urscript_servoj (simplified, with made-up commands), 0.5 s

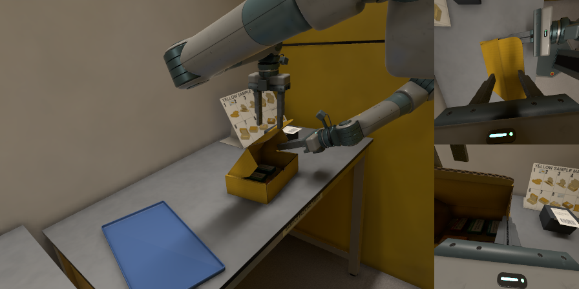R joints 21 35 -78 105 -47 -57 96, 564 -114 102, 92 19 -34, 19 -98 -3, 2. L joints 69 14 -87 101 68 -92 10, 533 -19 233, 4 1 -100, -97 -23 -4, 66. Torso joints 925. Base. Camera -135 725 584, 74 -56 -38, -64 -76 -12
right: servoj([0.3654, 0.6188, -1.3598, 1.8394, -0.8119, -1.0011, 1.6717])
right: rq_move(251)
left: servoj([1.2109, 0.2466, -1.5173, 1.7676, 1.1810, -1.6118, 0.1659])
left: rq_move(124)
set_torso([0.925])
set_base([0.000, 0.000, 0.0000])

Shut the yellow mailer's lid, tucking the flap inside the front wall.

right: servoj([0.3737, 0.6186, -1.3607, 1.8477, -0.7797, -1.0098, 1.6503])
right: rq_move(255)
left: servoj([1.1579, 0.2155, -1.6796, 1.8398, 0.8109, -1.6124, 0.3275])
left: rq_move(166)
set_base([0.000, 0.000, -0.0003])
